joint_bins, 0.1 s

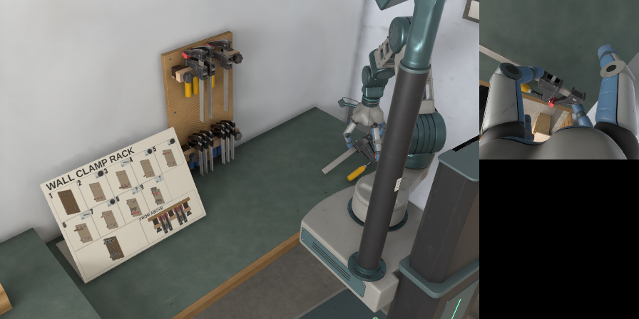R joints 74 -46 31 116 1 33 77, 410 -329 83, -1 0 -100, -27 -96 1, 83, tips 0 -50 157, 98 0 156, 0 51 157, -105 0 153. Torso joints 549. Base. Camera -533 855 1119, 65 -45 -61, -57 -82 0

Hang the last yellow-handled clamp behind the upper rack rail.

128 128 126 128 128 129 126 108 128 128 128 128 128 128 128 128 128 128 128 128 128 128 128 128
